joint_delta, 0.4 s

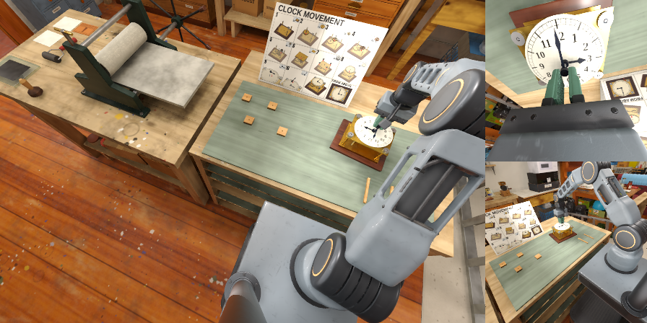R joints 8 41 85 0 54 -1, 582 -73 142, 0 1 -100, 13 99 1, 12. Torso joints 522. Base. Camera -3 191 729, 40 17 -90, 39 -92 0

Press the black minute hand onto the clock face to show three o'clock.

R500518494500487495488 B500500500
